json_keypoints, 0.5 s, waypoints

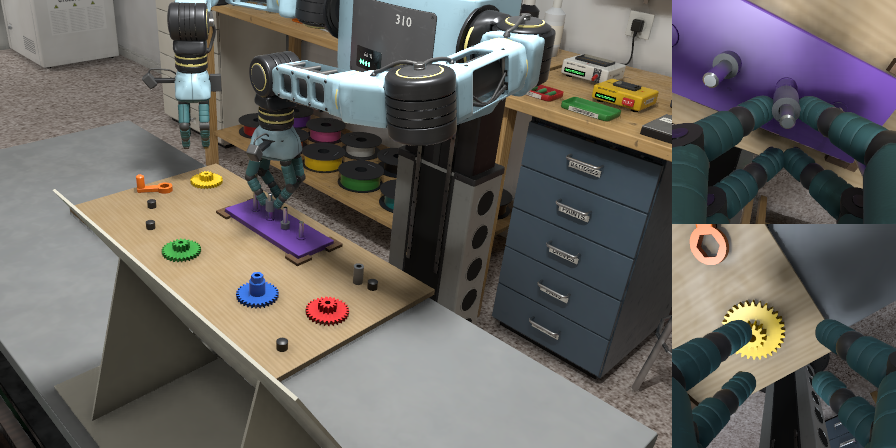R 354 -278 99, 0 0 -100, -55 -83 0, 37, tips 19 -26 131, 19 26 131, -19 26 131, -19 -27 131. L 346 -37 61, 0 0 -100, 42 -91 0, 11, tips 19 14 131, 19 -13 131, -19 -6 131, -19 6 131. Base. Camera 1020 806 608, -61 -62 -49, -73 68 4
{"right": {"points": [354.0, -278.8, 218.8, 369.4, -254.8, 98.8, 338.1, -301.9, 98.7], "thumb": [18.6, -26.4, 131.4], "index": [18.6, 26.4, 131.3], "middle": [-18.6, 26.4, 131.1], "ring": [-18.6, -26.6, 131.1]}, "left": {"points": [346.0, -37.1, 181.3, 352.2, -51.0, 61.3, 339.5, -23.1, 61.3], "thumb": [18.6, 14.4, 130.9], "index": [18.6, -12.5, 130.9], "middle": [-18.6, -6.4, 130.8], "ring": [-18.6, 6.1, 130.8]}, "base": [0.0, 0.0, 0.000]}

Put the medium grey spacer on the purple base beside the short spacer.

{"right": {"points": [353.9, -278.7, 218.8, 369.2, -254.9, 98.9, 338.1, -301.7, 98.7], "index": [18.6, 26.3, 131.3], "middle": [-18.6, 26.5, 131.1], "ring": [-18.6, -26.3, 131.1]}, "left": {"points": [346.1, -36.8, 166.6, 353.0, -52.3, 46.6, 339.0, -21.6, 46.5], "thumb": [18.6, 16.6, 130.9], "index": [18.6, -14.8, 131.2], "middle": [-18.6, -8.6, 130.8], "ring": [-18.6, 8.3, 130.7]}, "base": [0.1, 0.0, 0.000]}
